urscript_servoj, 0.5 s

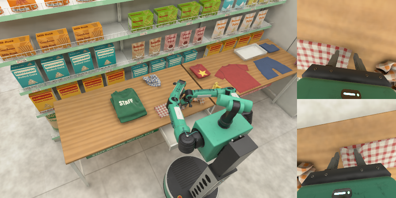R joints 63 34 -84 100 64 -81 66, 562 -117 827, 6 6 -100, -1 100 6, 48. L joints 77 -16 -105 32 94 -78 -131, 677 -126 827, -6 4 -100, -1 -100 -4, 48. Torso joints 670. Base. Camera -303 758 2359, 56 -30 -77, -43 -90 4
servoj([1.1012, 0.5897, -1.4609, 1.7443, 1.1216, -1.4077, 1.1505]) # right
rq_move(144) # right
servoj([1.3473, -0.2755, -1.8254, 0.5657, 1.6329, -1.3576, -2.2930]) # left
rq_move(144) # left
set_torso([0.670])
set_base([0.000, 0.000, 0.0000])

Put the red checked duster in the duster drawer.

servoj([1.1061, 0.5887, -1.4836, 1.7343, 1.1242, -1.3847, 1.1529]) # right
servoj([1.3372, -0.2754, -1.8268, 0.5587, 1.6279, -1.3441, -2.2901]) # left
set_torso([0.669])
set_base([0.000, 0.000, 0.0001])
